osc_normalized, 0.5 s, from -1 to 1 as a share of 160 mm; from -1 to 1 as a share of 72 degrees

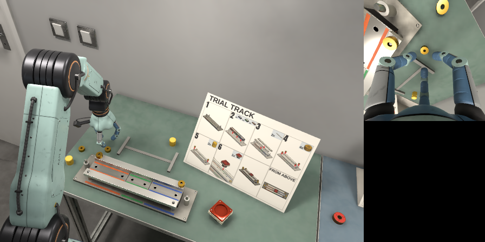R 473 127 74, 0 0 -100, 98 20 0, 39, tips 0 -27 147, 24 14 147, -24 14 147. Base. Camera -194 -376 1011, 67 20 -71, 34 -94 6

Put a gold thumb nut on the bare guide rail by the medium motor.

[0.006, 0.000, -0.053, 0.000, 0.000, 0.270, 0.46, 0.000, 0.000, 0.000, 0.000, 0.000, 0.000, 0.000, 0.000, 0.000, 0.000, 0.000, 0.000]
